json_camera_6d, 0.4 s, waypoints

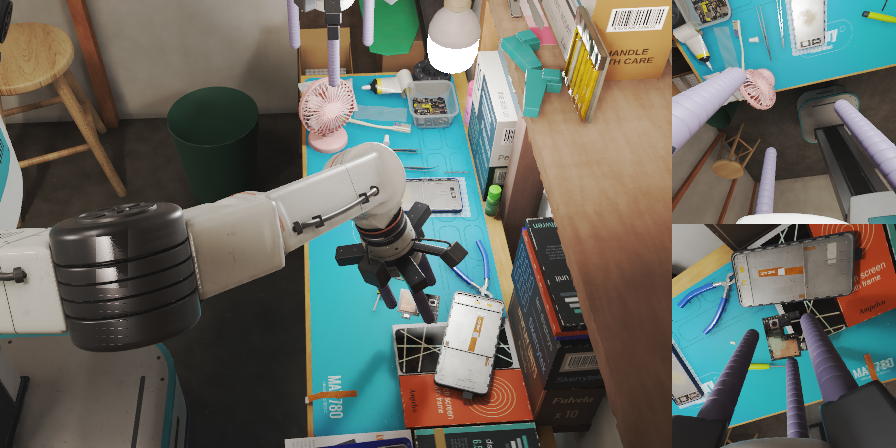R 114 107 1119, 34 65 68, 37 58 -73, 58. L -6 -265 1218, 1 66 75, 4 75 -66, 116. Camera 980, -1 -66 -75
{"right": {"position": [0.114, 0.107, 1.119], "rotation": [0.866, -0.497, 0.048, 0.370, 0.575, -0.729], "gripper": 0.058}, "left": {"position": [-0.006, -0.265, 1.218], "rotation": [0.999, -0.039, 0.018, 0.042, 0.746, -0.665], "gripper": 0.116}}

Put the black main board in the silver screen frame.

{"right": {"position": [0.175, 0.181, 1.076], "rotation": [0.918, -0.396, 0.017, 0.279, 0.616, -0.737], "gripper": 0.052}, "left": {"position": [-0.006, -0.265, 1.217], "rotation": [0.999, -0.040, 0.018, 0.042, 0.747, -0.664], "gripper": 0.116}}
